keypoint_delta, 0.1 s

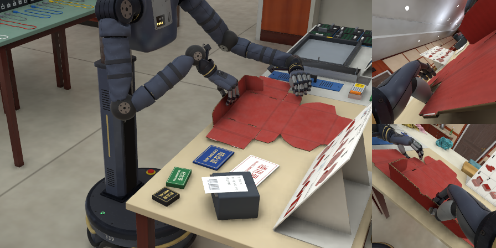R 171 755 1662, 13 97 18, 96 -8 -27, 0, tips 15 40 123, 20 53 125, 4 50 122, -13 47 121, -28 51 109. L 455 787 1768, 4 69 -73, 12 72 68, 50, tips 15 -14 124, 21 -79 125, 4 -79 125, -12 -80 122, -28 -82 109. Base. Camera 1624, 1 46 89, 100 -1 0

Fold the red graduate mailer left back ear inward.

R500501499501499502501499502t496528486i499480490m500493497r501499499l500500500 L492501485500503503499496497t500500500i500500500m500500500r500500500l500500500 B500500500
